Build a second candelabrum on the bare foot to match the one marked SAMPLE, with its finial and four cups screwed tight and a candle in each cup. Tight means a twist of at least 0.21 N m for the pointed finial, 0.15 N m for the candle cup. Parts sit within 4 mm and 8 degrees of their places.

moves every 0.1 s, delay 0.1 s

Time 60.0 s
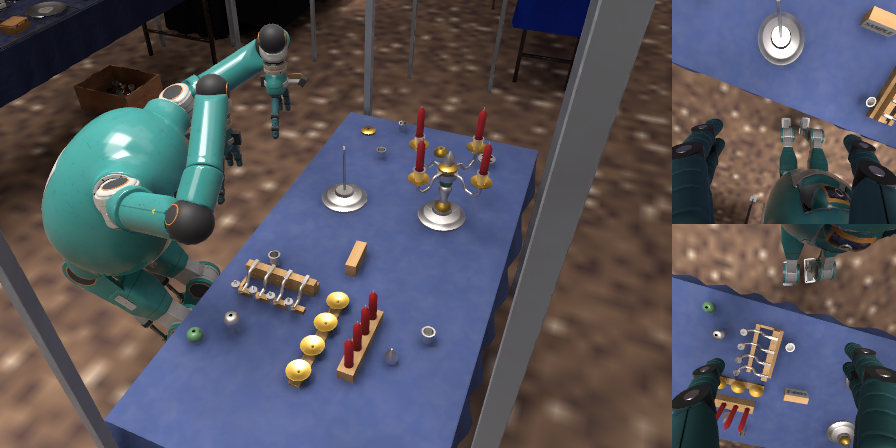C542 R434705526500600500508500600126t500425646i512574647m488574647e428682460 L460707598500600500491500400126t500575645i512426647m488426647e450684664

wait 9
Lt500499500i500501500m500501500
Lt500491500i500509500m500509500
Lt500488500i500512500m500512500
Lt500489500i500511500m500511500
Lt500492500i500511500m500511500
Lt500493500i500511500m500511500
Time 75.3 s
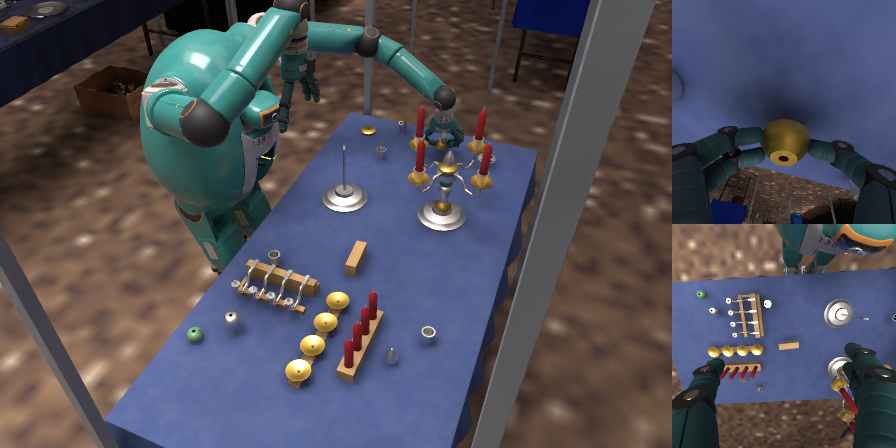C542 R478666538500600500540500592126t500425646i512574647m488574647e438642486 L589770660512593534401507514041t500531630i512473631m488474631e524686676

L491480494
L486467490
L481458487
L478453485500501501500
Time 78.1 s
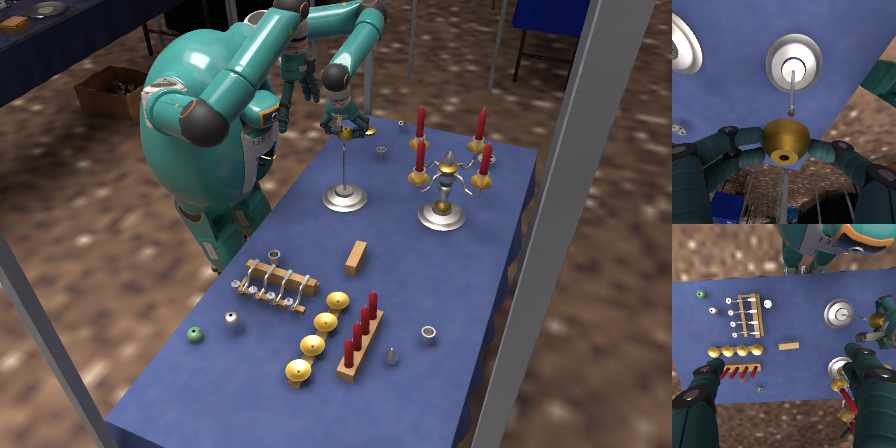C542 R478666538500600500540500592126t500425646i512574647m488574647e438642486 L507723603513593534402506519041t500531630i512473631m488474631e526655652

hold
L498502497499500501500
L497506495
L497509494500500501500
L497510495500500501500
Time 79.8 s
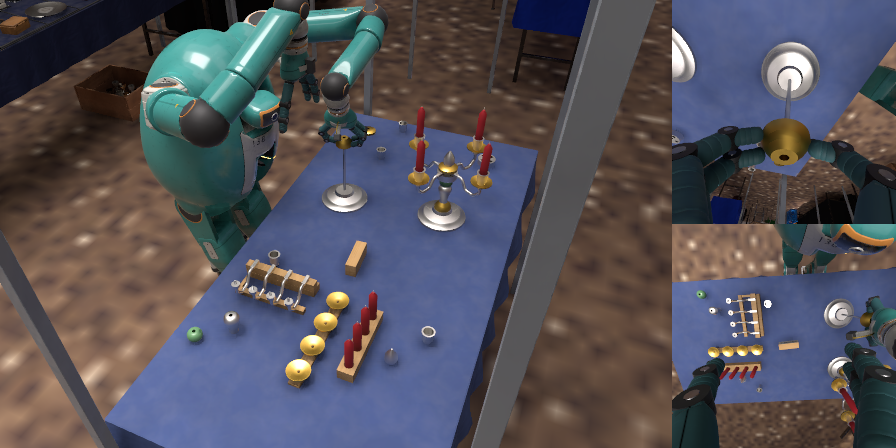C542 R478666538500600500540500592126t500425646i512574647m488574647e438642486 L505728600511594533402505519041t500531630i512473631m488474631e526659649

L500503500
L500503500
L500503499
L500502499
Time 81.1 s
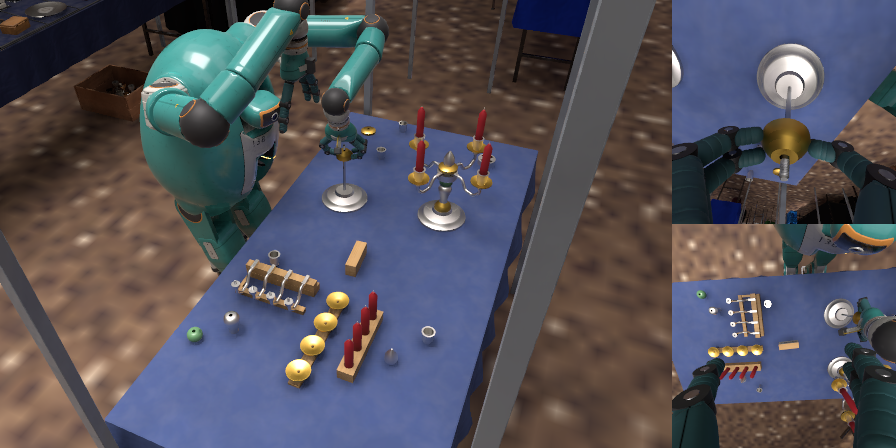C542 R478666538500600500540500592126t500425646i512574647m488574647e438642486 L506741600511594533402505519041t500532630i512473631m488474631e526667648

L499526499
L499526499
L500525499
L500525499
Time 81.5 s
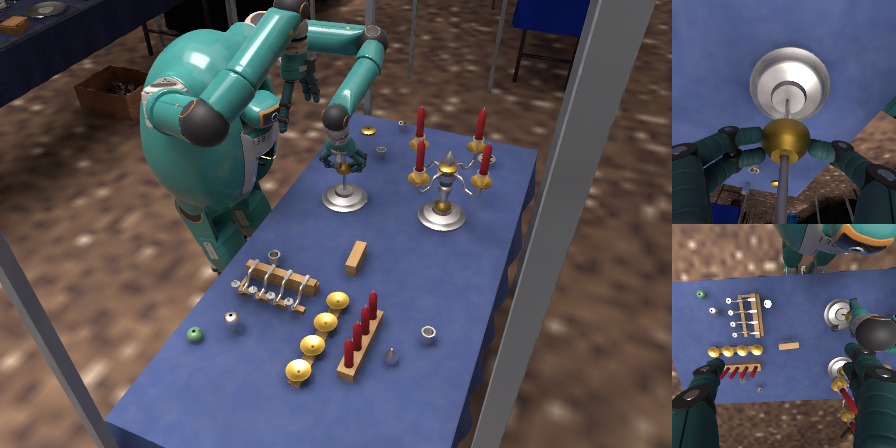C542 R478666538500600500540500592126t500425646i512574647m488574647e438642486 L505752600511594533402505519041t500532630i512473631m488475631e526674646

L500525499
L499524500499500500500
L499523500e498511497
L500518500
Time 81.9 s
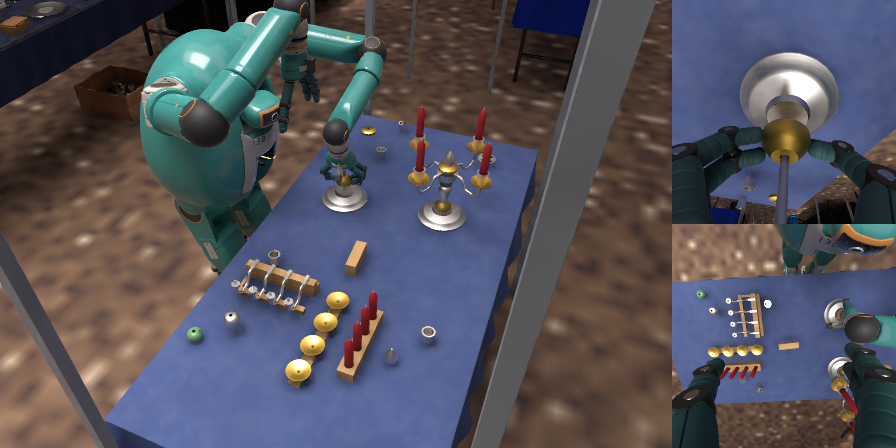C542 R478666538500600500540500592126t500425646i512574647m488574647e438642486 L505764600511594533402505519041t500532630i512473631m488475631e525681645

L500512500
L500508500
L500505501t500487495i500510498m500512494
Lt500496499i500504499m500504498
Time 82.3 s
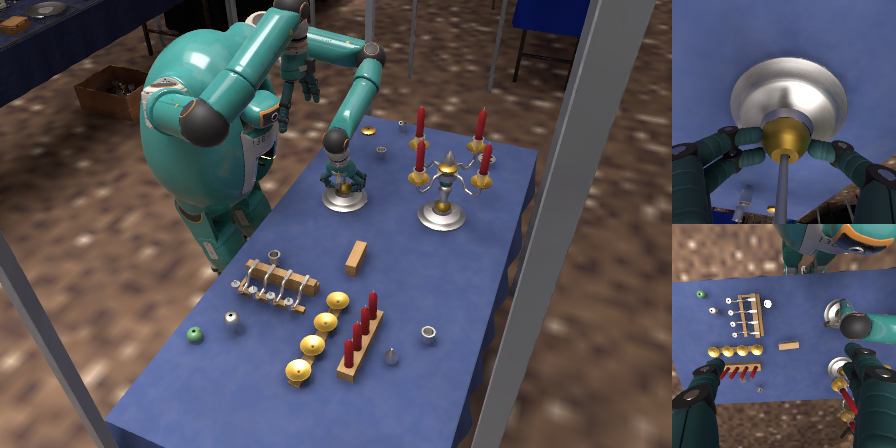C542 R478666538500600500540500592126t500425646i512574647m488574647e438642486 L505770600511594533402505519041t500531630i512473631m488475631e525684644

Lt500501502i500499500m500499500
Lt500503504i500498500m500498500
Lt500503506i500497500m500496500
Lt500504507i500496500m500495500
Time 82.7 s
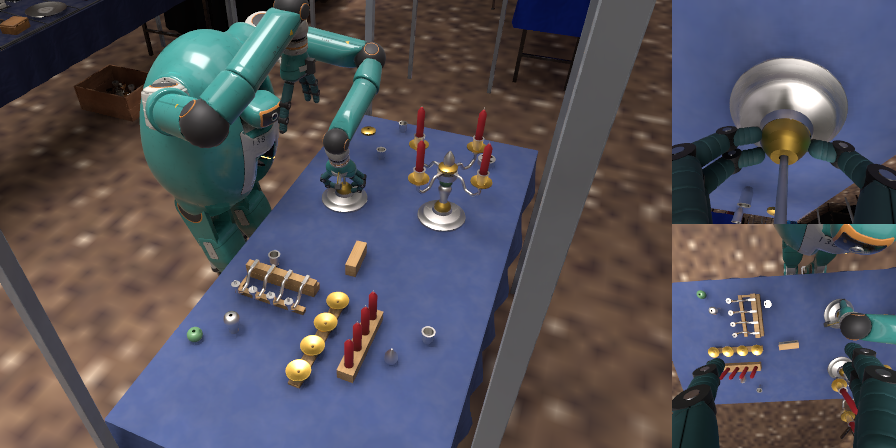C542 R478666538500600500540500592126t500425646i512574647m488574647e438642486 L505770600511594532402505519044t500533631i512471631m488474631e525685644

hold
Lt500501501i500495504m500495502
Lt500499496m500495503
Li500498503
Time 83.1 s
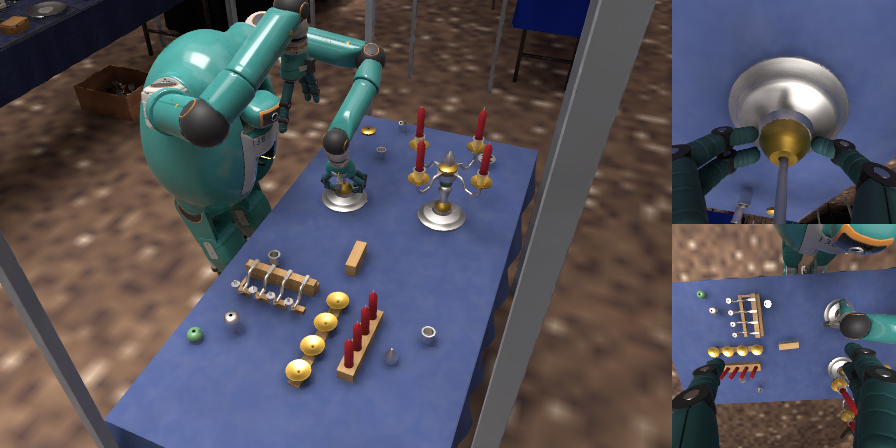C542 R478666538500600500540500592126t500425646i512574647m488574647e438642486 L505771600511594532402505519052t500537638i512467632m488469632e525685644

hold
hold
R498504496501501501500t500504500i500496500m500496500e493498497 L500497499t500501500
R496510491502502502500t500512500i500488500m500488500e484496493 L499493498
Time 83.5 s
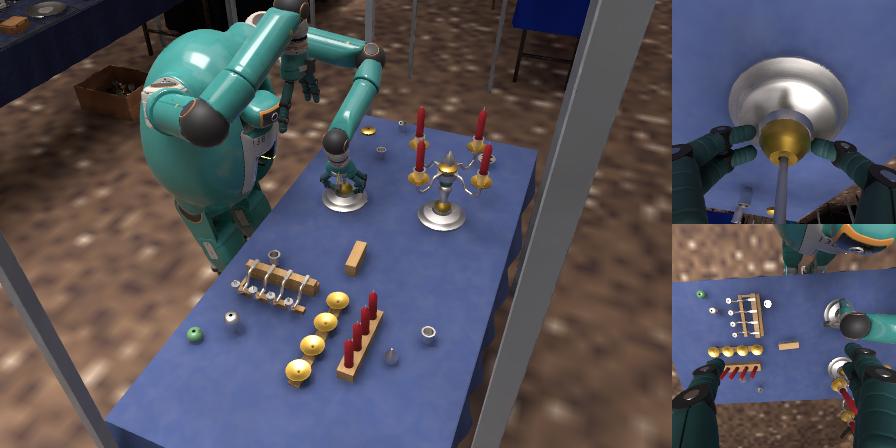C542 R478666538500600500540500592126t500425646i512574647m488574647e438642486 L505771600511594532402505519053t500535633i512465635m488465634e525685644

R492519484503503503500e472496488 L498486496
R488529477504504505500t500510499i500489499m500489499e464498485 L498481494
R484535472505506506500t500507499i500490499m500490499e463507483 L498476492
R483539469506506507500t500506500i500489500m500489500e466517483 L498474490
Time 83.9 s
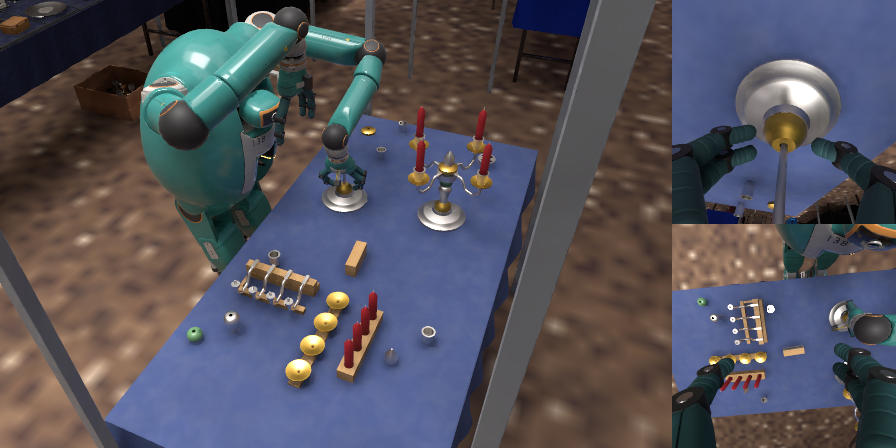C542 R475674531495600504544499590107t500437646i512561647m488561647e427641481 L505765599511594532402505519054t500536634i512465635m488465634e525681643

R483539468506506507500t500506500i500488500m500488500 L504473486499501498500
R483538468505506507500t500506500i500487500m500487500 L511472481498501496500t500497497i500504496m500504496
R483540467505506507500t500508500i500489500m500489500 L519474476497502495500t500488496i500512496m500512496
R482541466506507507500t500508500i500495500m500495500 L527474473495503493500t500498499i500500501m500501500
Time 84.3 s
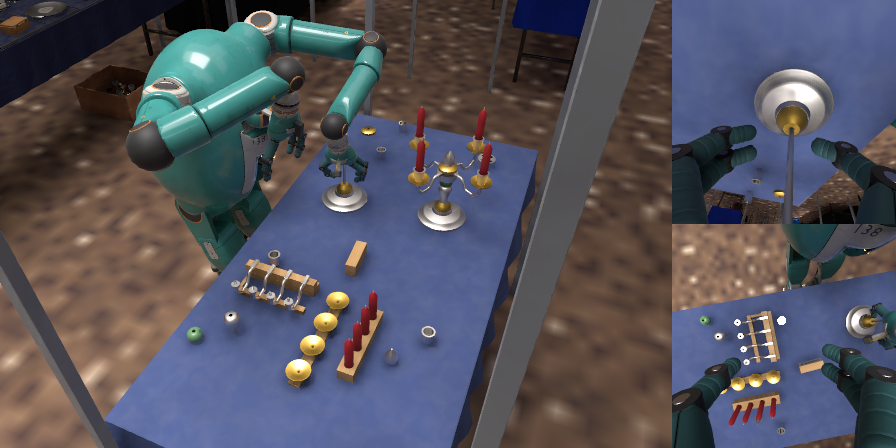C542 R468691518486598513553496585086t500445645i512547647m488547647e412648474 L507753593514594531402508520053t500536633i512466634m488466634e525674640

R482541467506507507500t500509500i500496500m500496500 L532474474494504491500t500497499i500501500m500501500
R482541468505506507500t500509500 L534473478494504490500t500504499i500505498m500504499
R483540467505506507500t500501500i500496500m500496500 L534467488494504490500t500493498m500507498
R483539467505506507500t500511499i500488499m500488499 L533462498494504491500t500497498i500502497m500502497
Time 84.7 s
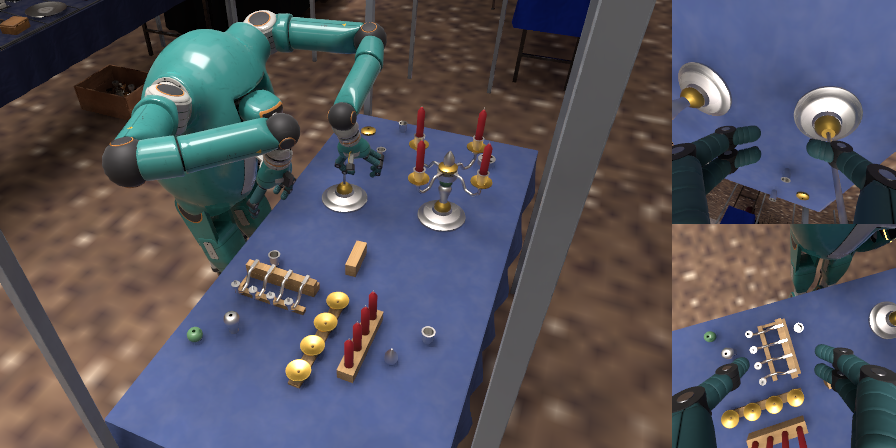C542 R460709504477594524561495579069t500455646i512541646m488541646e401655471 L520742582527594522405522524043t500531631i512471633m488471632e524666638

R483539468505506507500t500502500i500498500m500498500 L532460505494504491500t500500499i500503500m500503500
R482539468505507507500t500514498i500493499m500493499e495511498 L531460509494504491500t500499500i500501500m500501500
R483539468505507507500t500498500i500506500m500506500e499511498 L531457510494504490500t500494498i500506499m500506499
R484540468505506507500 L530456510494504491500t500497500i500501500m500502500
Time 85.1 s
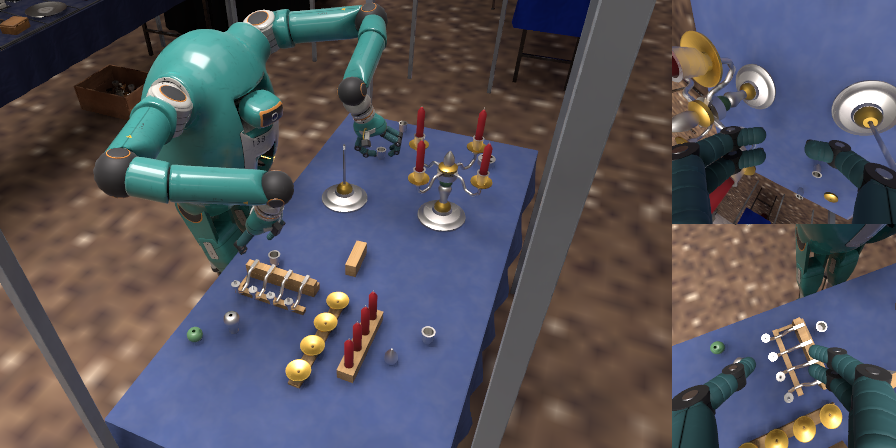C542 R453724491470590533568496573057t500460645i512535646m488535646e396660470 L533727582539591513410535526036t500529629i512475630m488475630e525656647

R484538470505506506500t500494501i500506501m500506501 L530456508494504491500t500496499i500503499m500503499
R484536473505505506500 L531459507494504491500t500493498i500506498m500506498
R486531477504504506500 L532459507494504490500t500500501i500499501m500499501
R488526480503504505500 L532458507494504490500
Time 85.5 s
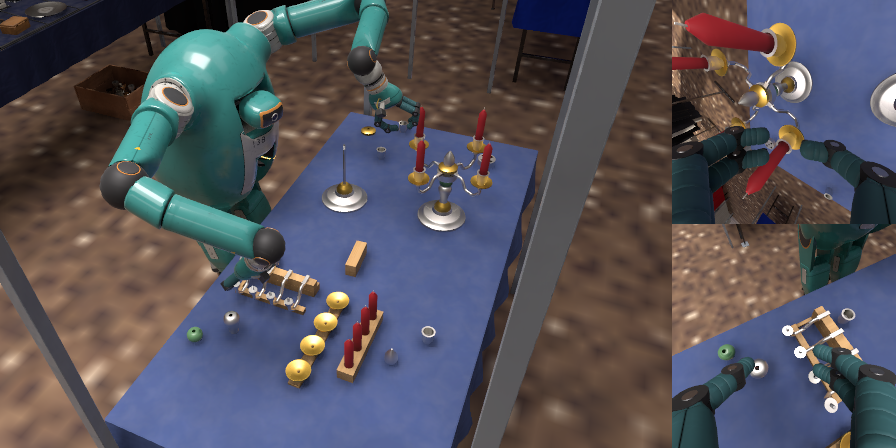C542 R445742477465582545576497565064t500459645i512540647m488540647e398668469 L548706586553585501419551528026t500523628i512479630m488480629e524647659

R491520483502504504500 L531458508494504491500
R493516487501503503500 L530457508494504491500
R495512491501501502500 L531457509494503491500i500499500m500499500e492488521
R497508494 L532459509494504490500e492490520
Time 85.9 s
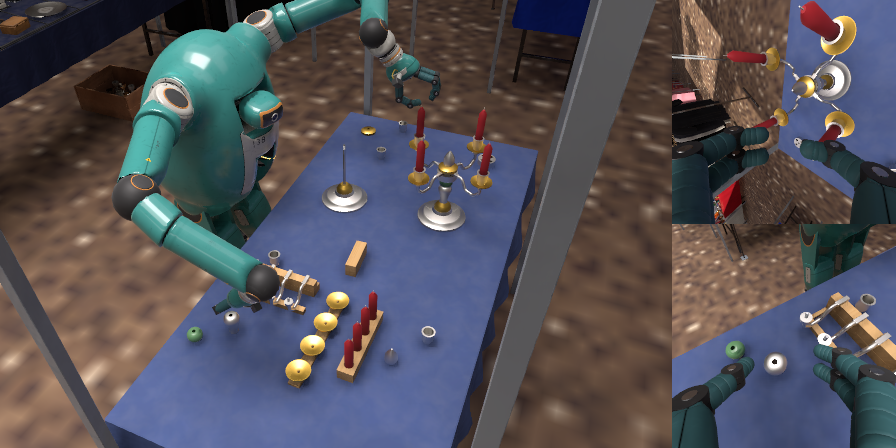C542 R440752469462578551580499561064t500459646i512540647m488540647e402675469 L562687589564576490428564527029t500524629i512477631m488478631e522642670

R498503497500501500500 L533459508493504490500
R499502499 L531461508493504491500
L528460509494504491500
L521462510494504490500
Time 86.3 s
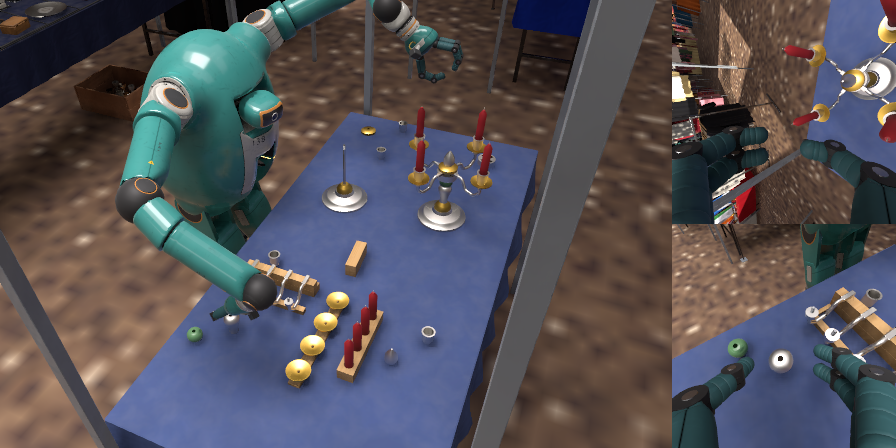C542 R439754467462577552580500560064t500459646i512540647m488540647e403676470 L576669593573565479440576524030t500524629i512477631m488477631e519639678

L507469513494504490500
L491477517494504491500
L476485520494503491500
L468491520494503492500
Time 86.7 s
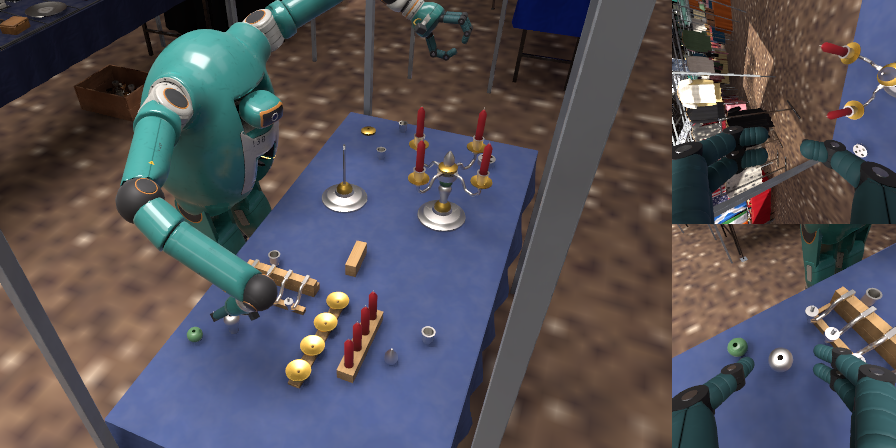C542 R439754467462577551580499560064t500459646i512540647m488540647e403676470 L580655598580552469452585521030t500524629i512477631m488477631e515638687

L473497515496503495500
L484499509498502497500
L493500504
hold
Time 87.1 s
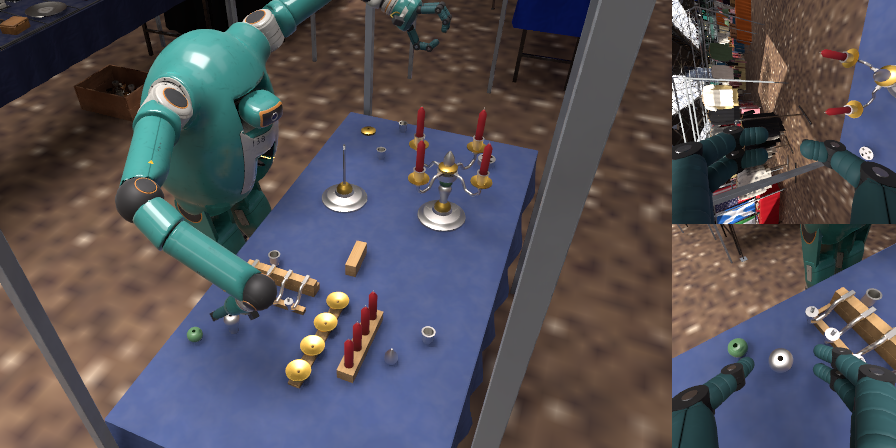C542 R439754468462577551580499560064t500459646i512540647m488540647e403676470 L569652605583542463461591517030t500524629i512477631m488477631e509639699

hold
R497508500
R495518501500499501500
R493524502
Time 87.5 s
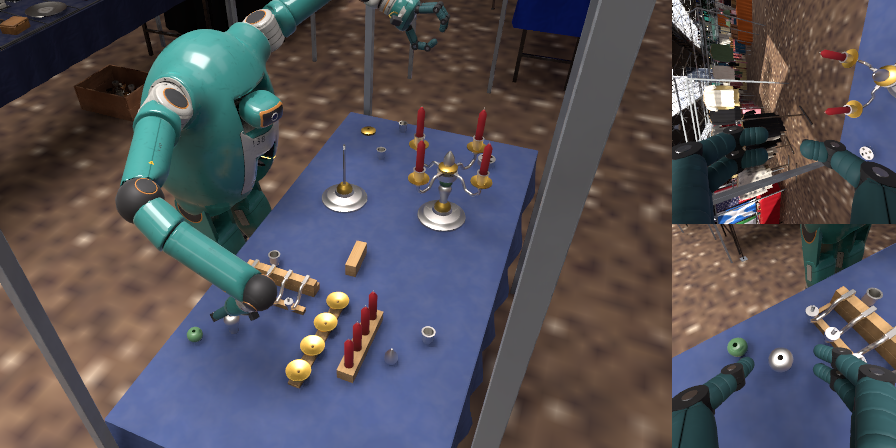C542 R439755467462577551580499560064t500459646i512540647m488540647e403677470 L568652605583542463461591517030t500524629i512477631m488477631e509639699

R494525502
R495521503
R497516503e503505501
R498510502
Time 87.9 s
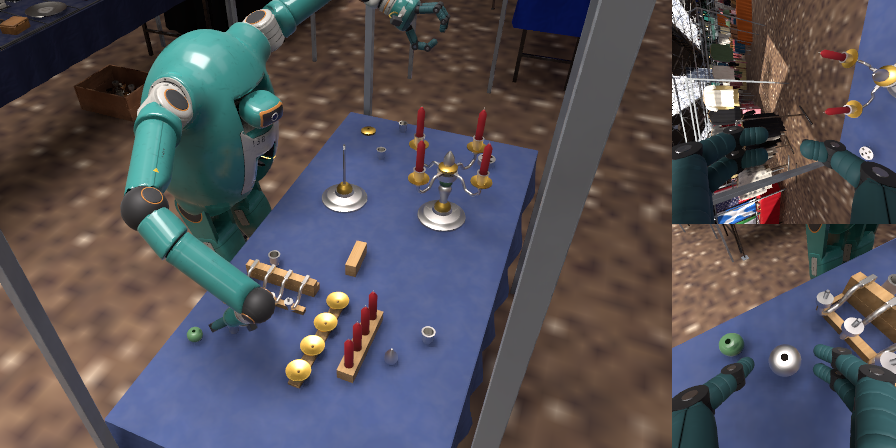C542 R436765468461576551580500561064t500459646i512540647m488540647e404682470 L568652605583542463461591517030t500524629i512477631m488477631e509639699

R500506501
hold
R499501500
Rt500504500i500496500m500496500
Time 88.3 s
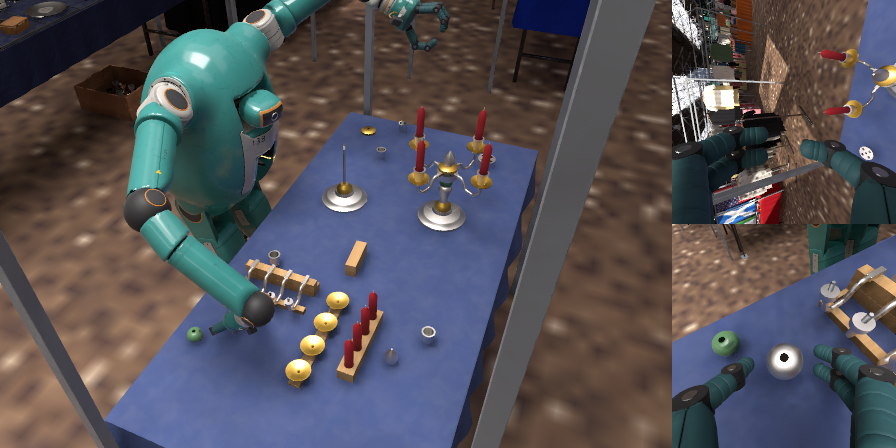C542 R436768469461576551580500561064t500459646i512540647m488540647e404683470 L568652605583542463461591517030t500524629i512477631m488477631e509639699

Rt500505500i500495500m500495500
Rt500505500i500495500m500495500
Rt500505500i500495500m500495500
Rt500505500i500495500m500495500
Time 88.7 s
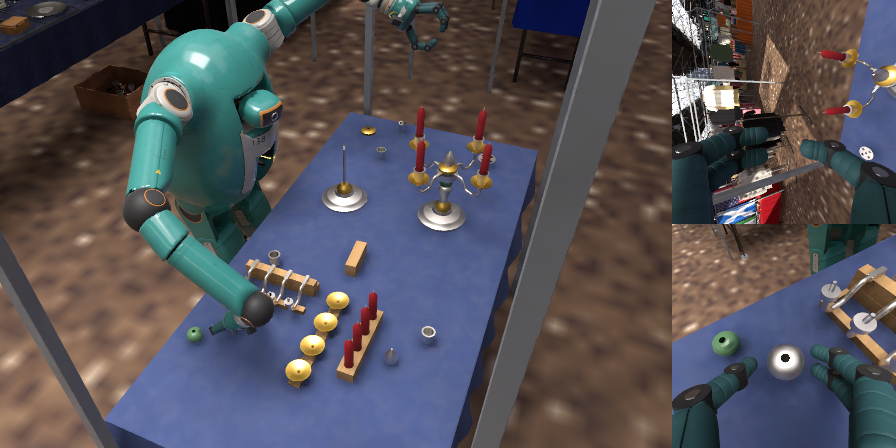C542 R436768469461577551580500561056t500463646i512536647m488536647e404683470 L568652605583542463461591517030t500524629i512477631m488477631e509639699

Rt500505500i500495500m500495500
Rt500505500i500495500m500495500
Rt500505500i500494500m500494500
Rt500505500i500494500m500494500
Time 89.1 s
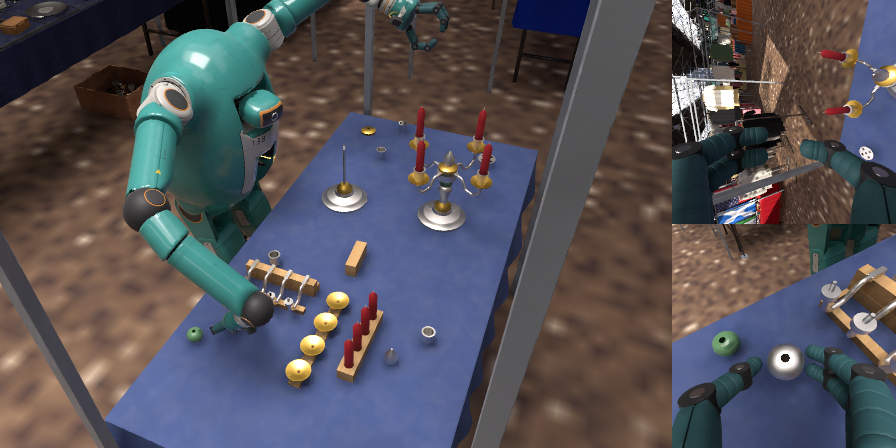C542 R436768469461577551580500561046t500468646i512531647m488531647e404683470 L568652605583542463461591517030t500524629i512477631m488477631e509639699

Rt500505500i500494500m500494500
Rt500505500i500494500m500494500
Rt500505500i500500499m500494500
Rt500501500m500494500
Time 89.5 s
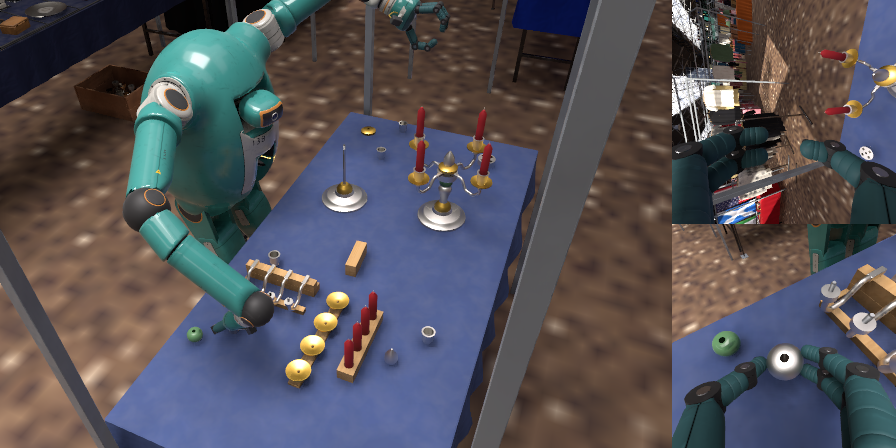C542 R436768469461577551580500561034t500474646i512526647m488524647e404683470 L568652605583542463461591517030t500524629i512477631m488477631e509639699

Rt500506498i500494498m500496498
R500500500t500514495i500485497m500489496
Rt500519493i500482496m500485495
Ri500484496
Rm500486495
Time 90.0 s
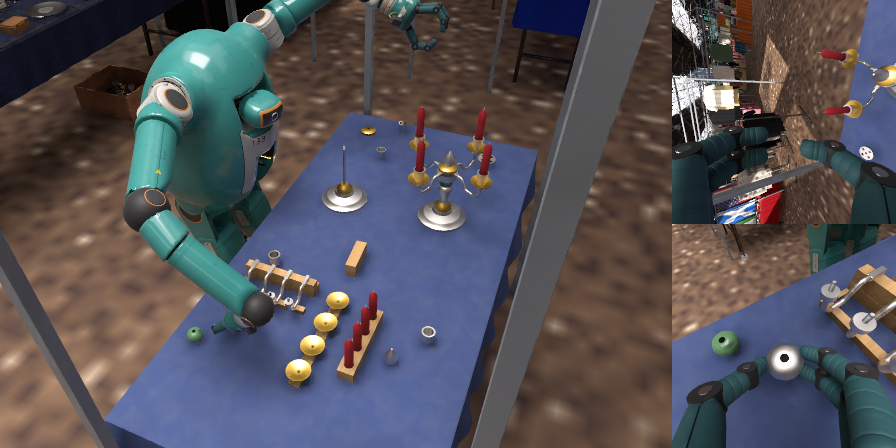C542 R436768469461577551580500561031t500476645i512525647m488522647e404683470 L568652605583542463461591517030t500524629i512477631m488477631e509639699

Rt500519493m500486495
R500499500i500484495
R500497500t500520493
R500493500
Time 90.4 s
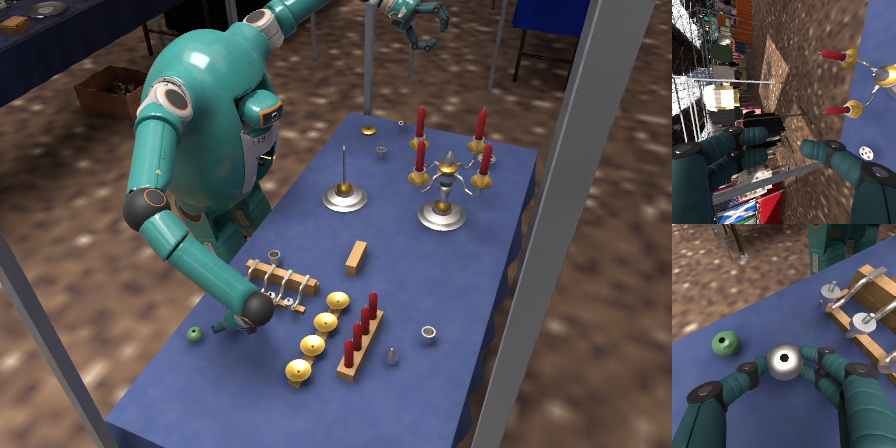C542 R436768469461577551580500561030t500476645i512524647m488522647e404683470 L568652605583542463461591517030t500524629i512477631m488477631e509639699

R500489500
R500485500 L500500500
R500482500t500522491i500482494m500483494
R500485500t500524490i500480493m500481493
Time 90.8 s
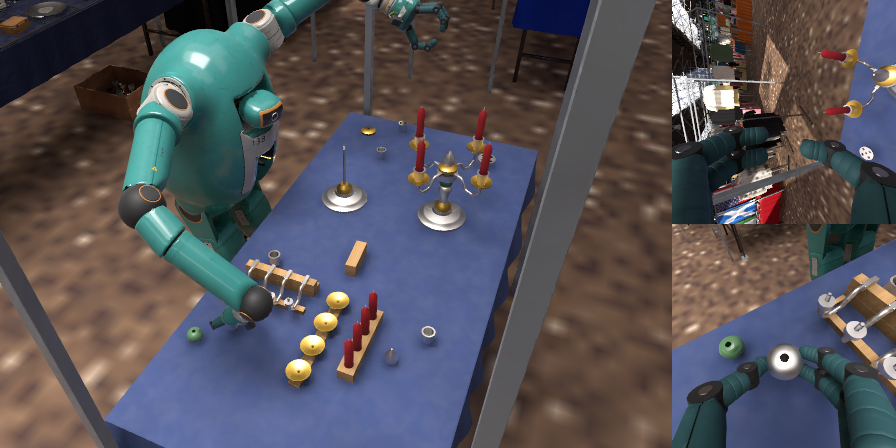C542 R436763469461577551580500560030t500476645i512524647m488522647e403681470 L568652605583542463461591517030t500524629i512477631m488477631e509639699

R500490500t500525489i500479493
R500494501
hold
hold
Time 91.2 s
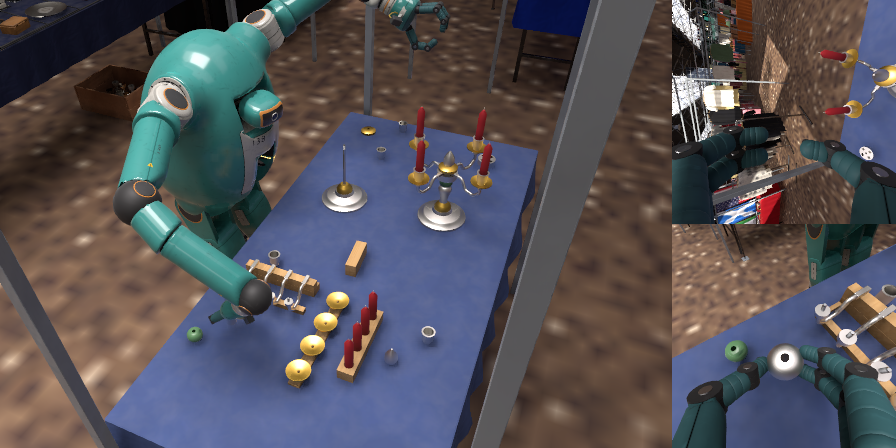C542 R436759469461577551580500561029t500476645i512524647m488522647e401678470 L568652605583542463461591517030t500524629i512477631m488477631e509639699

hold
R503491506500501500500
R506480512
R511469519500502500500
R514461524501503500500
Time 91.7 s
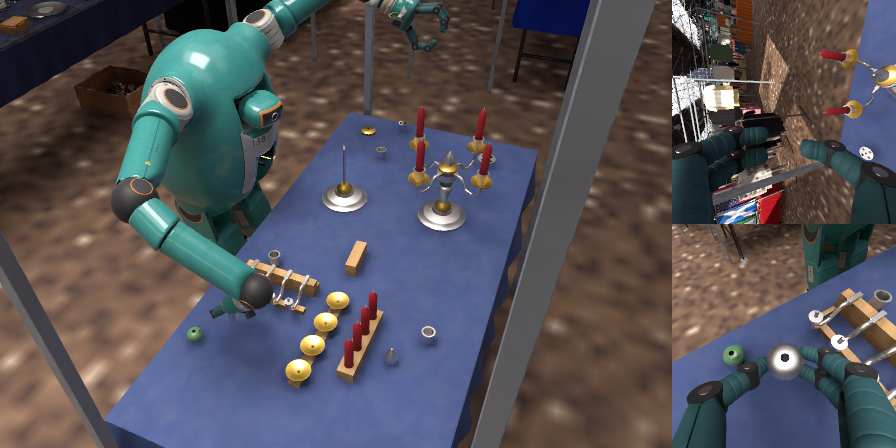C542 R437755472461577551580500560029t500476645i512524647m488522647e400675469 L568652605583542463461591517030t500524629i512477631m488477631e509639699

R515456526501503500500
R515455526501503500500e496479501
R515454527501503500500e498480501
R515453528501503500500e497481502
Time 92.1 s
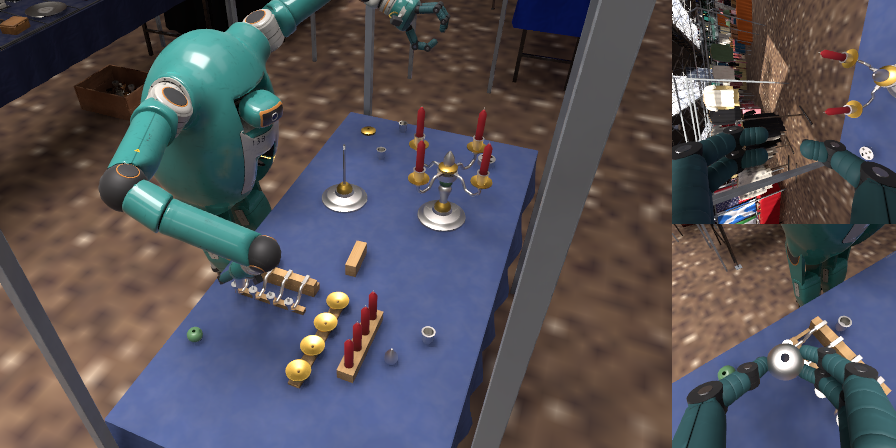C542 R443738483464577553583500556029t500477645i512524647m488522647e397667470 L568652605583542463461591517030t500524629i512477631m488477631e509639699

R514454528501503501500
R516454529501503500500
R517461532501503500500
R518467534501503500500
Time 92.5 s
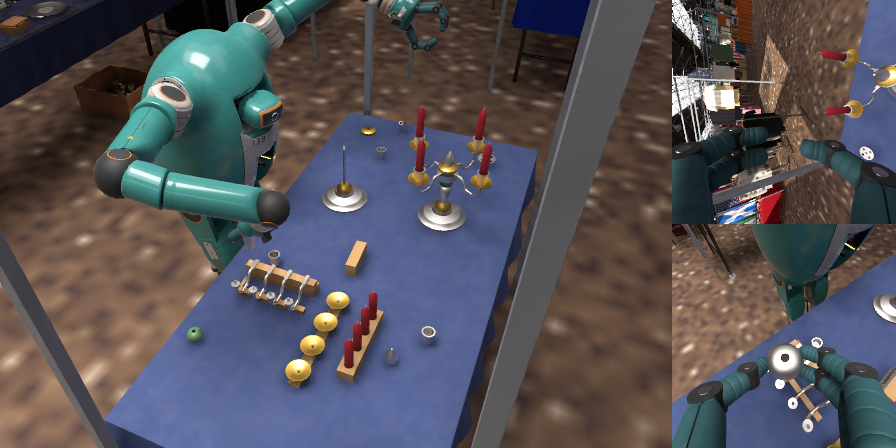C542 R450718495466576555585500553029t500477645i512524647m488522647e396660470 L568652605583542463461591517030t500524629i512477631m488477631e509639699

R521478540501503500500
R523489545502503500500
R525495547502503500500
R526498547501503500500e530503502
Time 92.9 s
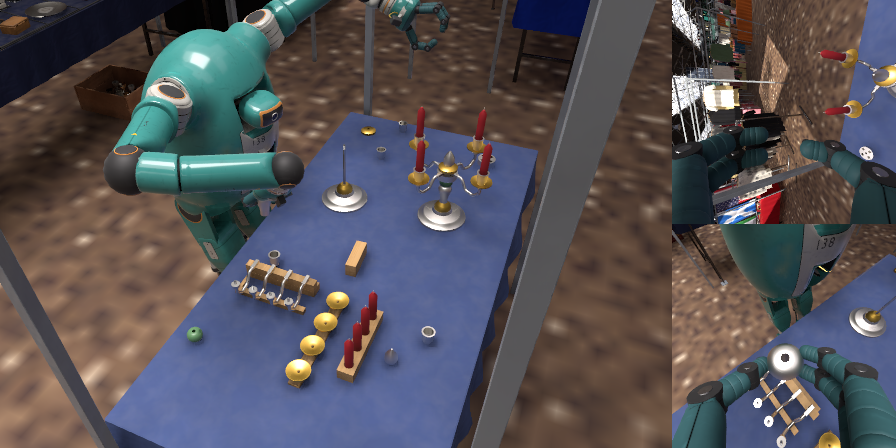C542 R458708513468576557587499549029t500477645i512524647m488522647e403659471 L568652605583542463461591517030t500524629i512477631m488477631e509639699

R527498549501503500500e534502504
R527498550501503500500e536504506
R527499550501503500500e538505509
R527501550501503500500e539505511
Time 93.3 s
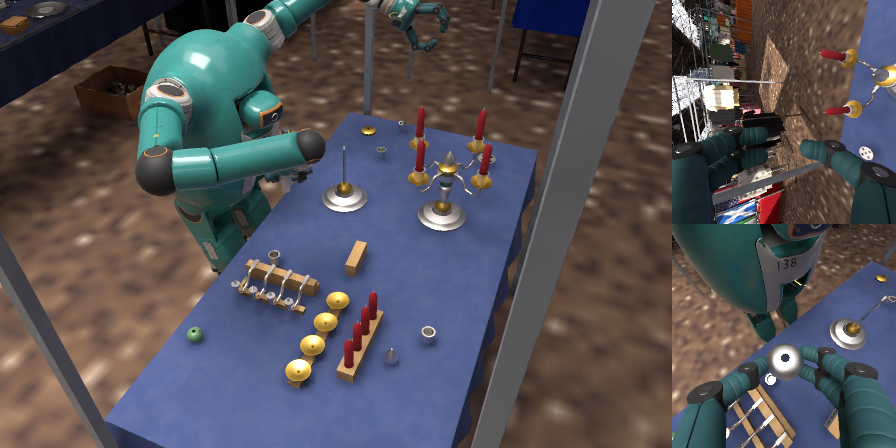C542 R470707534470575559589499546029t500477645i512524647m488522647e418661472 L568652605583542463461591517030t500524629i512477631m488477631e509639699

R527500549501503500500e539505514
R527499548501504500500e539504516
R527499549500504499500e539502519
R526503550500503499500e540504523
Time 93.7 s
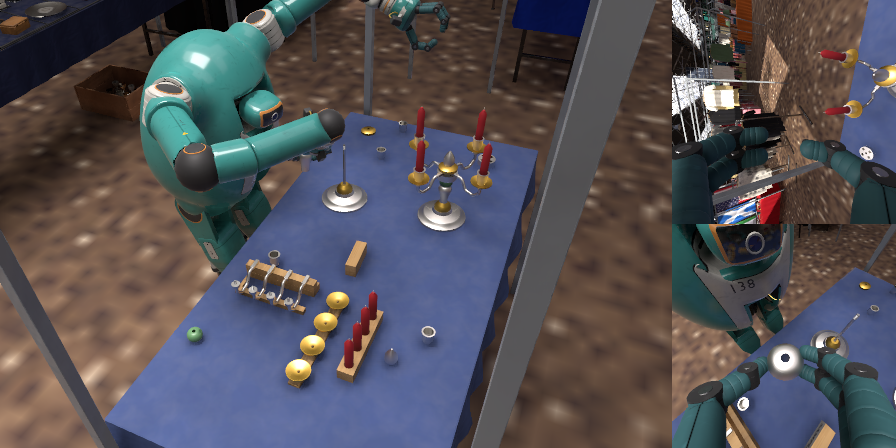C542 R481707556473574561591499542029t500477645i512524647m488522647e435662479 L568652605583542463461591517030t500524629i512477631m488477631e509639699

R526502549501503499500e537503526
R526504548501503500500t500524490m500480492e536503528
R525507545501503500500e534504528
R523508542501503499500e530505528
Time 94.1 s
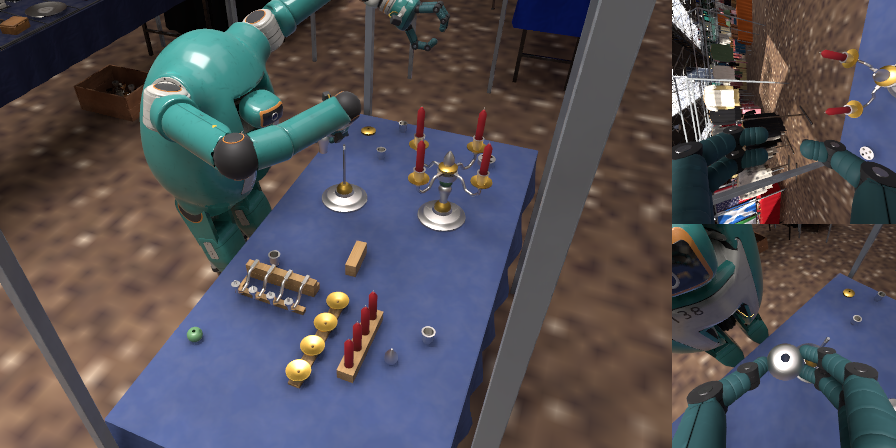C542 R492708578475574562593499538029t500477645i512524647m488522647e452664490 L568652605583542463461591517030t500524629i512477631m488477631e509639699

R520506536500503499500e524503526
R516504530e519502523
R512503523501502499500e514502518
R510502517
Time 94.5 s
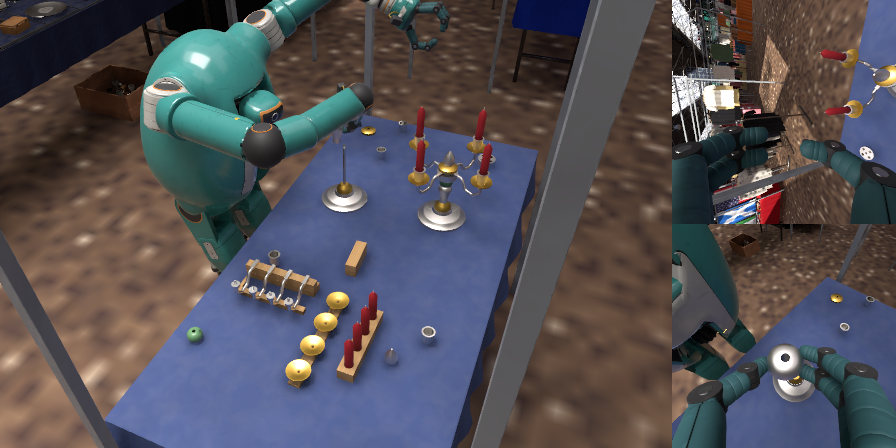C542 R501712594477574563594499535029t500477645i512524647m488522646e463666502 L568652605583542463461591517030t500524629i512477631m488477631e509639699

R507501510
R504500506
R502499503500501500500
hold
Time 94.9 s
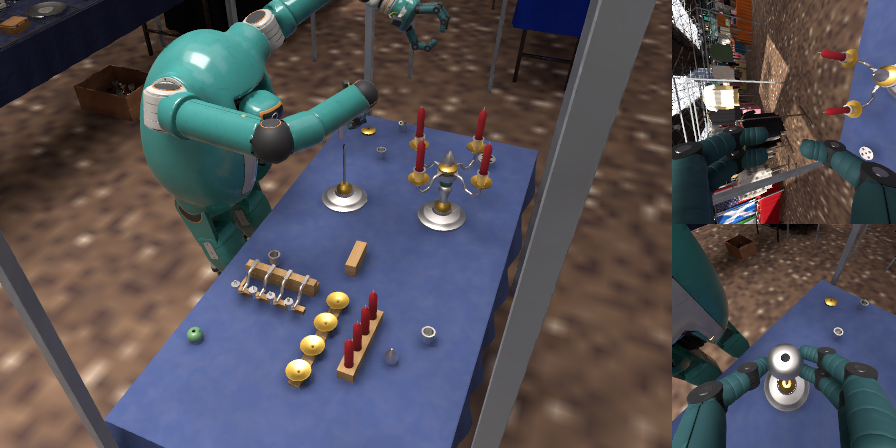C542 R504712599479574564594498533029t500477645i512524647m488522646e467666507 L568652605583542463461591517030t500524629i512477631m488477631e509639699

R500500500
hold
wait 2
R501502498
R502506496501500500500
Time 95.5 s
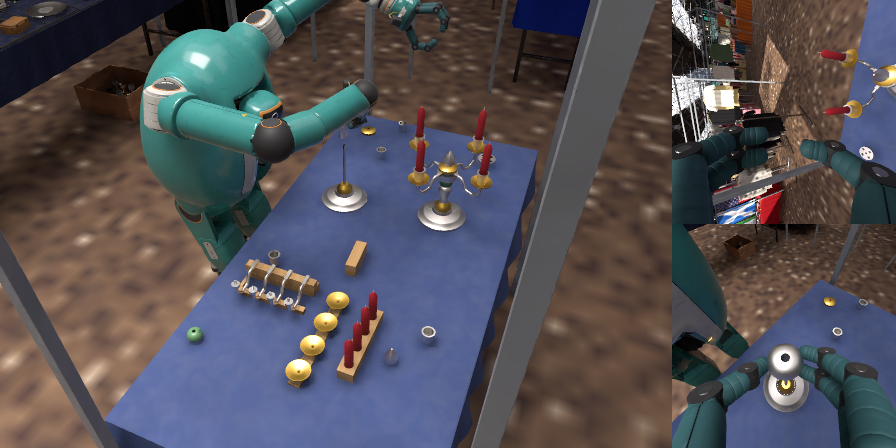C542 R505712600479574564594498533029t500477645i512524647m488522646e467666507 L568652605583542463461591517030t500524629i512477631m488477631e509639699

R501509494501500499500
R501510495501500499500
R501507497
hold
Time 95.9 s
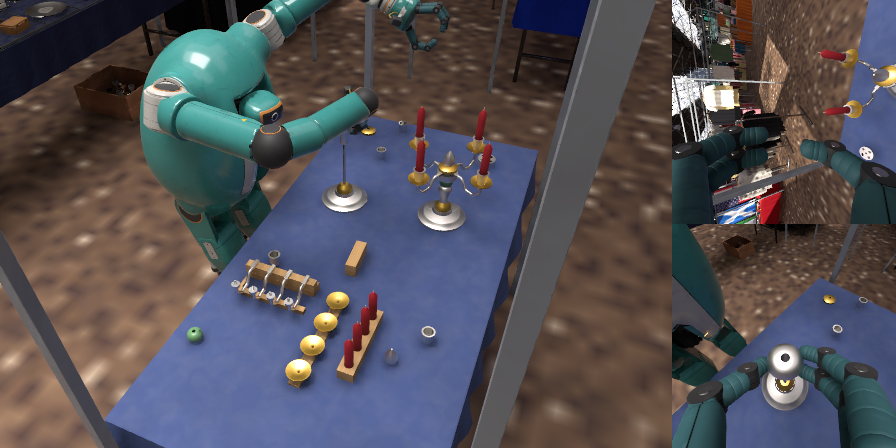C542 R505716598480573565594497533029t500477645i512524647m488522646e466669505 L568652605583542463461591517030t500524629i512477631m488477631e509639699

R500501500
hold
hold
hold
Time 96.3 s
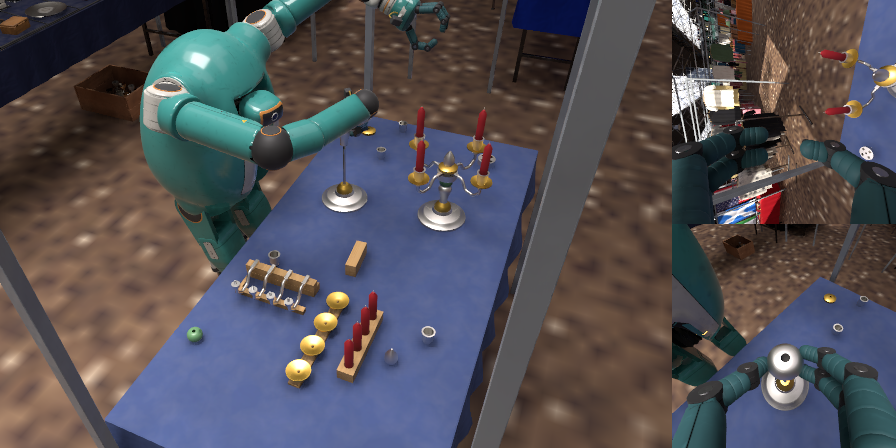C542 R505717598479573565594497533029t500477645i512524647m488522646e466670505 L568652605583542463461591517030t500524629i512477631m488477631e509639699

R500500500501500500500
hold
R499502500
R499503499
R500504499
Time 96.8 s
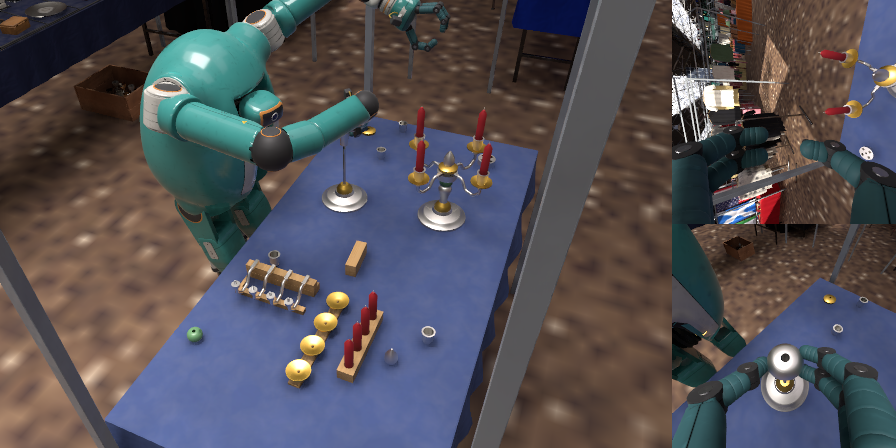C542 R505718598480572566594497533029t500477645i512524647m488522646e466671505 L568652605583542463461591517030t500524629i512477631m488477631e509639699

R500503500
R500503500
hold
hold
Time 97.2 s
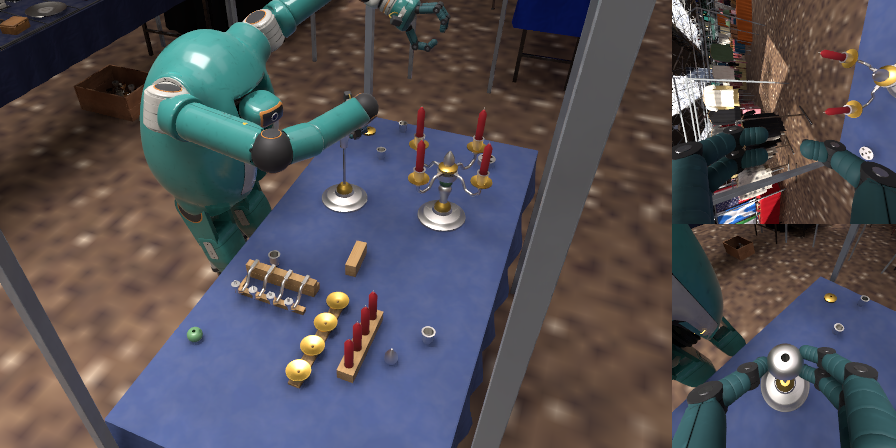C542 R505719598479572566594497533029t500477645i512524647m488522646e466672505 L568652605583542463461591517030t500524629i512477631m488477631e509639699

R500500500
hold
hold
R500504500
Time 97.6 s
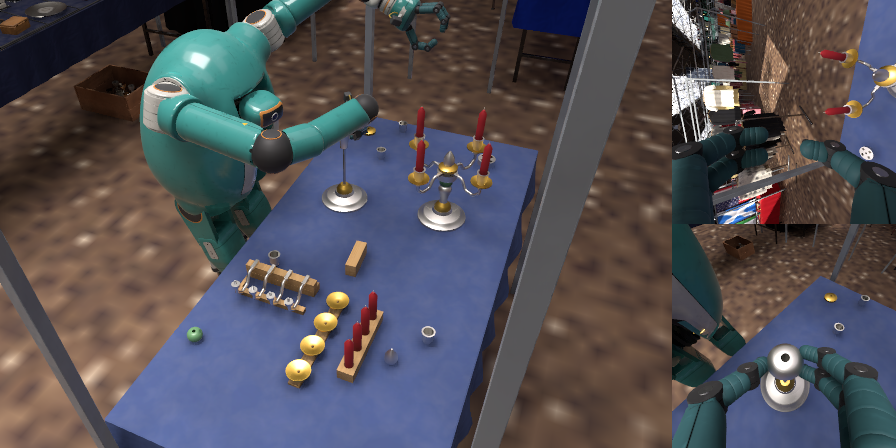C542 R505720598479572566594497533029t500477645i512524647m488522646e466672505 L568652605583542463461591517030t500524629i512477631m488477631e509639699

R500509500
R500517500
R500522500e501510502
R500525500e501511502
